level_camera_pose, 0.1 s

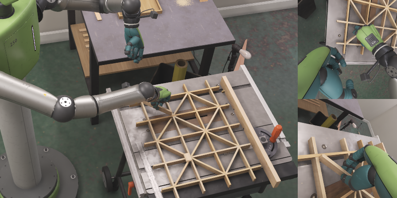R 174 1594 1271, 17 98 -6, 46 -2 89, 2, tips 15 38 124, 24 55 125, 7 55 125, -10 43 56, -22 42 50. L 49 1396 1331, -25 44 -86, -47 -84 -29, 19, tips 17 -23 106, 17 -71 107, 6 -43 74, -10 -40 66, -21 -39 59. Camera 1636, 7 77 63, 100 -8 0
R544898568517598494546498589002t500500500i500500500m500500500r500500500l500500500 L512849583475544414453416471019t500500500i500500500m500500500r500500500l500500500

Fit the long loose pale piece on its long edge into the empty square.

R544899568517598494545498589000t501516494i499494498m499492496l501499500 L512849583475544414453416471020
